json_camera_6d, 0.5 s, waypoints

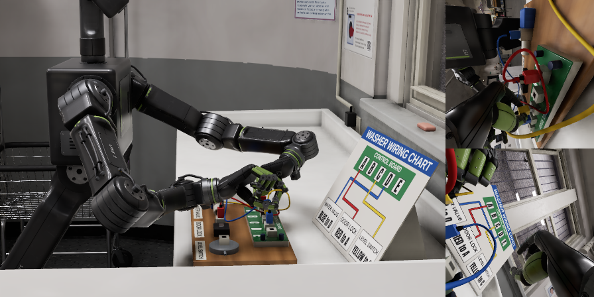R 129 112 1659, 85 44 -28, 50 -85 18, 17, tips 15 24 125, 16 69 126, 6 44 74, -10 40 66, -22 39 60. L 117 146 1836, -3 77 -64, 100 4 0, 2, tips 16 -35 124, 15 -60 125, 7 -45 63, -10 -43 56, -22 -42 51. Base. Camera 1478, 0 -98 -22
{"right": {"position": [0.129, 0.112, 1.659], "rotation": [0.159, 0.294, 0.942, 0.496, -0.849, 0.182], "gripper": 0.017, "thumb": [0.015, 0.024, 0.125], "index": [0.016, 0.069, 0.126], "middle": [0.006, 0.044, 0.074], "ring": [-0.010, 0.040, 0.066], "little": [-0.022, 0.039, 0.060]}, "left": {"position": [0.117, 0.146, 1.836], "rotation": [-0.024, 0.640, 0.768, 0.999, 0.037, 0.000], "gripper": 0.002, "thumb": [0.016, -0.035, 0.124], "index": [0.015, -0.060, 0.125], "middle": [0.007, -0.045, 0.063], "ring": [-0.010, -0.043, 0.056], "little": [-0.022, -0.042, 0.051]}, "base": [0.000, 0.000, 0.000]}

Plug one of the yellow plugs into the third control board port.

{"right": {"position": [0.129, 0.112, 1.659], "rotation": [0.155, 0.296, 0.943, 0.498, -0.847, 0.184], "gripper": 0.018, "thumb": [0.015, 0.024, 0.125], "index": [0.015, 0.070, 0.125], "middle": [0.006, 0.044, 0.075], "ring": [-0.010, 0.040, 0.066], "little": [-0.021, 0.039, 0.060]}, "left": {"position": [0.116, 0.154, 1.839], "rotation": [-0.025, 0.637, 0.770, 0.999, 0.037, 0.001], "gripper": 0.000, "thumb": [0.019, -0.058, 0.115], "index": [0.020, -0.036, 0.115], "middle": [0.007, -0.045, 0.063], "ring": [-0.010, -0.041, 0.056], "little": [-0.021, -0.042, 0.051]}, "base": [0.000, 0.000, 0.000]}
